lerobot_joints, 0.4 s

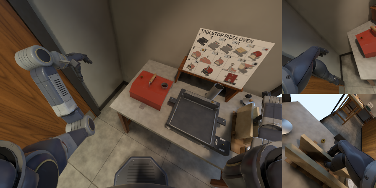R joints 68 55 -45 34 4 -70 76, 361 -735 104, 4 7 -100, -38 -92 -8, 11, tips 15 27 125, 21 54 126, 4 53 126, -13 51 122, -27 53 110. L joints 16 43 8 103 20 -102 -21, 549 294 376, 20 -3 -98, -96 17 -21, 96, tips 15 12 123, 21 -106 124, 4 -106 125, -13 -107 122, -28 -104 102. Torso joints 650. Base. Head 0 53. Camera 107 -2 763, 59 0 -80, 0 -100 0
{"right_j1.pos": 67.8, "right_j2.pos": 55.4, "right_j3.pos": -44.6, "right_j4.pos": 33.8, "right_j5.pos": 4.3, "right_j6.pos": -70.2, "right_j7.pos": 75.8, "right_grip.pos": 12, "right_thumb_x.pos": 15.3, "right_thumb_y.pos": 27.2, "right_thumb_z.pos": 124.5, "right_index_x.pos": 21.4, "right_index_y.pos": 54.2, "right_index_z.pos": 126.2, "right_middle_x.pos": 4.0, "right_middle_y.pos": 52.7, "right_middle_z.pos": 125.6, "right_ring_x.pos": -12.7, "right_ring_y.pos": 51.2, "right_ring_z.pos": 122.0, "right_little_x.pos": -27.3, "right_little_y.pos": 53.1, "right_little_z.pos": 109.6, "left_j1.pos": 15.8, "left_j2.pos": 43.0, "left_j3.pos": 7.6, "left_j4.pos": 102.9, "left_j5.pos": 19.7, "left_j6.pos": -101.8, "left_j7.pos": -21.3, "left_grip.pos": 100, "left_thumb_x.pos": 15.0, "left_thumb_y.pos": 12.0, "left_thumb_z.pos": 123.1, "left_index_x.pos": 21.1, "left_index_y.pos": -105.7, "left_index_z.pos": 124.2, "left_middle_x.pos": 4.0, "left_middle_y.pos": -106.2, "left_middle_z.pos": 125.3, "left_ring_x.pos": -12.5, "left_ring_y.pos": -106.9, "left_ring_z.pos": 121.5, "left_little_x.pos": -28.1, "left_little_y.pos": -104.4, "left_little_z.pos": 102.2, "t1.pos": 650.5, "forward.pos": 0.0, "left.pos": 0.0, "turn_left.pos": 0.0, "pan.pos": 0.1, "tilt.pos": 53.4}

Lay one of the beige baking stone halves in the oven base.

{"right_j1.pos": 67.8, "right_j2.pos": 55.4, "right_j3.pos": -44.6, "right_j4.pos": 34.0, "right_j5.pos": 4.3, "right_j6.pos": -70.5, "right_j7.pos": 75.8, "right_grip.pos": 0, "right_thumb_x.pos": 18.4, "right_thumb_y.pos": 60.6, "right_thumb_z.pos": 111.8, "right_index_x.pos": 19.3, "right_index_y.pos": 33.5, "right_index_z.pos": 117.0, "right_middle_x.pos": 5.0, "right_middle_y.pos": 45.2, "right_middle_z.pos": 120.5, "right_ring_x.pos": -11.6, "right_ring_y.pos": 43.2, "right_ring_z.pos": 119.2, "right_little_x.pos": -27.5, "right_little_y.pos": 50.2, "right_little_z.pos": 109.6, "left_j1.pos": 15.8, "left_j2.pos": 43.0, "left_j3.pos": 7.6, "left_j4.pos": 102.9, "left_j5.pos": 19.8, "left_j6.pos": -101.8, "left_j7.pos": -21.3, "left_grip.pos": 100, "left_thumb_x.pos": 15.0, "left_thumb_y.pos": 12.0, "left_thumb_z.pos": 123.1, "left_index_x.pos": 21.1, "left_index_y.pos": -105.7, "left_index_z.pos": 124.2, "left_middle_x.pos": 4.0, "left_middle_y.pos": -106.2, "left_middle_z.pos": 125.3, "left_ring_x.pos": -12.6, "left_ring_y.pos": -106.9, "left_ring_z.pos": 121.5, "left_little_x.pos": -28.2, "left_little_y.pos": -104.4, "left_little_z.pos": 102.2, "t1.pos": 650.5, "forward.pos": 0.0, "left.pos": 0.0, "turn_left.pos": 0.0, "pan.pos": 0.1, "tilt.pos": 53.3}
